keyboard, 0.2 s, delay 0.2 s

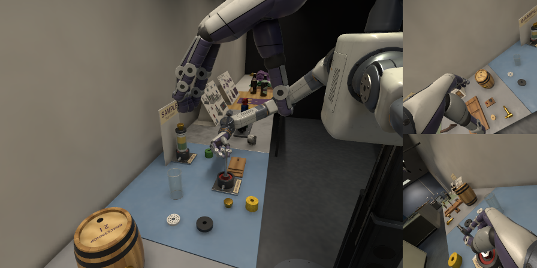R 86 454 759, 33 30 -89, -94 0 -35, 0, tips 15 37 123, 16 58 125, 7 45 63, -10 43 56, -22 42 51. L 40 76 254, 0 100 0, 94 0 -34, 96, tips 15 12 123, 21 -106 124, 4 -106 125, -13 -107 122, -28 -104 102. Base. Camera 608, -1 42 91, 100 4 0

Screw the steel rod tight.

R> d1 r1 e2
